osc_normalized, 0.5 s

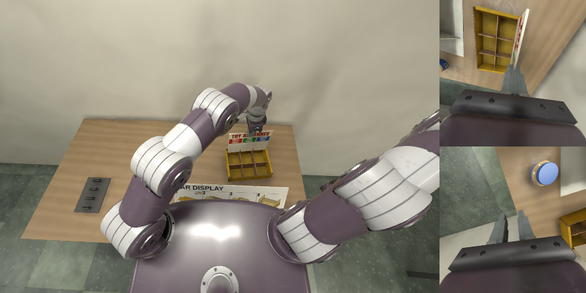R 207 -413 160, 0 0 -100, 16 99 0, 24. L 478 -125 229, 0 0 -100, 99 13 0, 2. Base. Camera 9 -1 909, 51 2 -86, 3 -100 0

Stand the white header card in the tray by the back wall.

[0.000, 0.000, 0.000, 0.000, 0.000, 0.000, 0.48, -0.009, -0.002, -0.082, 0.000, 0.000, 0.000, 0.94, 0.000, 0.000, 0.000]
